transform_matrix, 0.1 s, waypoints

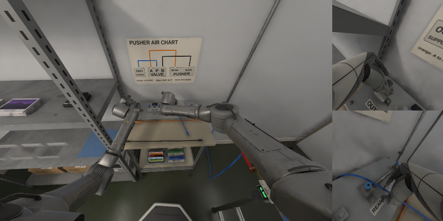R 788 -46 45, 22 11 -97, 44 -90 0, 19, tips 15 26 135, 17 76 136, 7 47 80, -11 44 71. L 788 288 117, 69 -45 -56, -53 -85 2, 5, tips 17 -35 122, 19 -66 124, 7 -47 80, -11 -44 71. Base. Head 3 44. Camera 139 6 668, 71 4 -70, 5 -100 0
right matrix: 0.872 0.436 0.222 0.788 0.423 -0.900 0.105 -0.046 0.246 0.002 -0.969 0.045; gripper: 0.019; thumb: 0.015 0.026 0.135; index: 0.017 0.076 0.136; middle: 0.007 0.047 0.080; ring: -0.011 0.044 0.071
left matrix: 0.486 -0.533 0.693 0.788 -0.286 -0.846 -0.451 0.288 0.826 0.021 -0.563 0.117; gripper: 0.005; thumb: 0.017 -0.035 0.122; index: 0.019 -0.066 0.124; middle: 0.007 -0.047 0.080; ring: -0.011 -0.044 0.071
base: 0.000 0.000 0.000
head: 0.054 0.769

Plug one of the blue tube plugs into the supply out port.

right matrix: 0.872 0.435 0.225 0.789 0.423 -0.900 0.105 -0.047 0.248 0.004 -0.969 0.035; thumb: 0.014 0.026 0.134; index: 0.017 0.075 0.136; ring: -0.011 0.044 0.070
left matrix: 0.490 -0.532 0.690 0.788 -0.297 -0.847 -0.442 0.288 0.819 0.012 -0.573 0.117; index: 0.019 -0.065 0.124
head: 0.042 0.755
